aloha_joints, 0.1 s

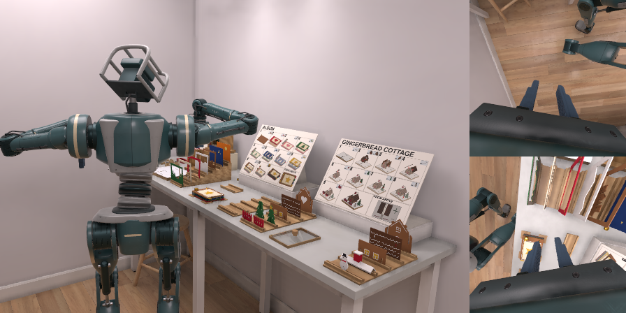R joints 109 72 -89 120 -75 103 -1, 362 -310 231, 0 0 -100, 78 -63 0, 28. L joints 59 69 -48 137 -87 106 -22, 305 260 152, -1 -1 -100, -100 -6 1, 36. Torso joints 352. Base. Camera -1599 -98 574, 96 -20 -20, -19 -98 3
[1.031, 1.200, -0.838, 2.393, -1.524, 1.857, -0.384, 0.33, 1.906, 1.257, -1.560, 2.092, -1.317, 1.804, -0.022, 0.25, 0.352, 0.000, 0.000, 0.000]

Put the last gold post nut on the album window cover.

[1.031, 1.197, -0.839, 2.391, -1.525, 1.859, -0.383, 0.33, 1.910, 1.316, -1.553, 2.122, -1.315, 1.820, -0.013, 0.25, 0.352, 0.001, -0.001, 0.034]
